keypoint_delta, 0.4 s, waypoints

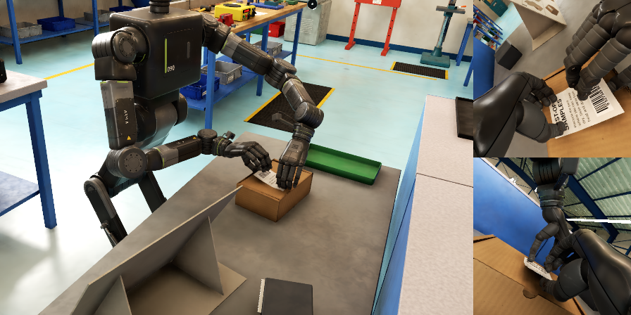R 142 668 1223, 68 61 -41, 52 -79 -31, 27, tips 16 23 124, 20 65 126, 3 65 125, -12 61 121, -28 65 110. L 207 682 1177, -1 100 -1, 45 1 89, 36, tips 15 -21 125, 21 -72 125, 4 -72 125, -12 -73 121, -27 -75 109. Base. Camera 776, 4 46 89, 100 -8 0

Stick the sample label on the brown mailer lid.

R491498509496504500500496496t499498501i501501500m500500500r500505501l501503499 L500506501498501495502501503t499499499i500500500m500501500r500500500l500500500 B500501500
